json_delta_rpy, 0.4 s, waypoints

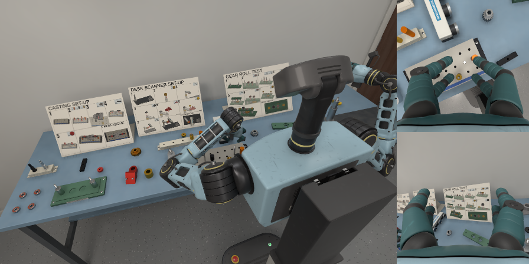R 393 -454 1268, 97 22 -7, 19 -94 -28, 112, tips 19 -66 131, 19 66 131, -19 66 131, -19 -66 131. L 410 20 1021, 40 -25 -88, -53 -85 0, 34, tips 19 25 131, 19 -25 131, -19 -25 131, -19 25 131. Base. Camera -259 363 1740, 72 -19 -67, -33 -94 -9

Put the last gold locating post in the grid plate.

{"right": {"position": {"x": 0.9, "y": -0.1, "z": -0.4}}, "left": {"position": {"x": 1.0, "y": -0.1, "z": -0.4}, "rotation": {"roll": 0.0, "pitch": 0.1, "yaw": 0.0}, "thumb": {"thumb_x": 0.0, "thumb_y": 0.7, "thumb_z": 0.0}, "index": {"index_x": 0.0, "index_y": -0.5, "index_z": 0.0}, "middle": {"middle_x": 0.0, "middle_y": 0.1, "middle_z": -0.1}, "ring": {"ring_x": 0.0, "ring_y": 0.1, "ring_z": 0.0}}, "base": {"forward": 16.3, "left": -110.1, "turn_left": 4.8}}
